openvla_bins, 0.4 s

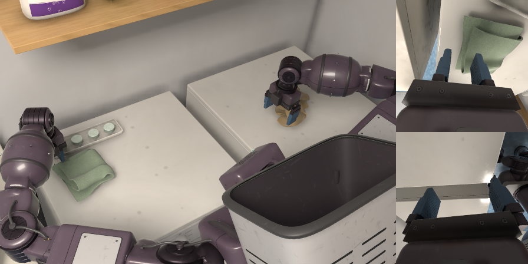R 278 -69 1487, -5 71 70, 64 56 -52, 94. L -445 85 1349, 0 68 73, 76 -47 44, 38. Camera 1123, 5 -71 -70

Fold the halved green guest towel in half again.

128 128 128 128 128 128 255 129 127 128 126 125 129 104
